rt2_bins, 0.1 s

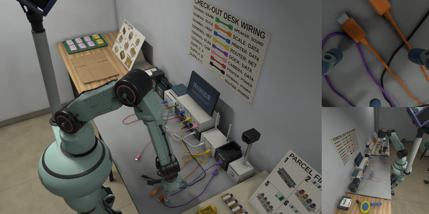R 302 -314 38, 20 17 -97, 74 62 26, 94, tips 0 -55 146, 48 28 146, -48 27 147. Base. Camera -78 -919 1112, 36 68 -63, 88 -47 0

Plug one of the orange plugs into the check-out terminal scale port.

0 128 128 126 128 128 128 86 128 128 128 128 128 128 128 128 128 128 128 128
